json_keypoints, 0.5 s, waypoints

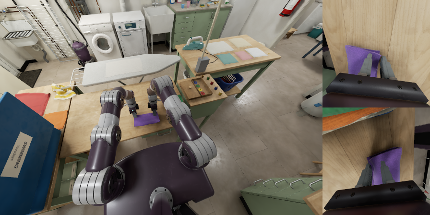R 487 -105 830, -26 4 -96, -96 11 26, 28. L 517 60 830, -18 3 -98, 98 -12 -18, 26. Base. Camera 12 -21 1642, 53 -16 -83, -29 -96 0
{"right": {"points": [518.5, -109.5, 945.4, 510.0, -108.0, 823.4, 464.2, -102.6, 836.0]}, "left": {"points": [539.0, 57.1, 947.6, 540.0, 57.3, 825.3, 494.7, 62.8, 833.8]}, "base": [0.0, 0.0, 0.000]}

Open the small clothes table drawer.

{"right": {"points": [526.0, -108.0, 953.8, 534.1, -108.5, 831.1, 481.3, -102.4, 839.4]}, "left": {"points": [543.3, 58.8, 956.2, 556.5, 57.6, 834.1, 504.7, 63.9, 839.6]}, "base": [-0.2, 0.4, 0.000]}
